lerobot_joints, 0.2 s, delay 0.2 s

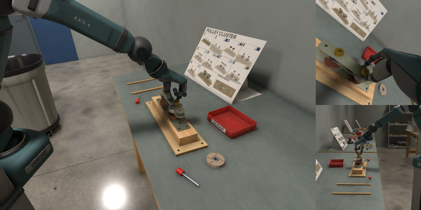R joints 64 19 106 18 0, 324 -506 130, 0 0 -100, 44 -90 0, 4, tips 4 33 125, 27 59 125, 7 45 69. Torso joints 580. Base. Camera -323 -593 505, 84 20 -51, 19 -98 -7
{"j1.pos": 63.9, "j2.pos": 19.1, "j3.pos": 106.0, "j4.pos": 18.1, "j5.pos": -0.2, "grip.pos": 4, "thumb_x.pos": 3.6, "thumb_y.pos": 33.0, "thumb_z.pos": 124.6, "index_x.pos": 26.6, "index_y.pos": 59.2, "index_z.pos": 125.4, "middle_x.pos": 6.8, "middle_y.pos": 44.5, "middle_z.pos": 69.2, "t1.pos": 579.9, "forward.pos": 0.0, "left.pos": 0.0, "turn_left.pos": 0.0}

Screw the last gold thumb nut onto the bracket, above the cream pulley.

{"j1.pos": 63.9, "j2.pos": 19.1, "j3.pos": 105.9, "j4.pos": 18.1, "j5.pos": -0.2, "grip.pos": 10, "thumb_x.pos": 1.0, "thumb_y.pos": 29.0, "thumb_z.pos": 124.5, "index_x.pos": 28.3, "index_y.pos": 65.0, "index_z.pos": 125.7, "middle_x.pos": 6.8, "middle_y.pos": 44.5, "middle_z.pos": 68.4, "t1.pos": 579.9, "forward.pos": 0.0, "left.pos": 0.0, "turn_left.pos": 0.0}
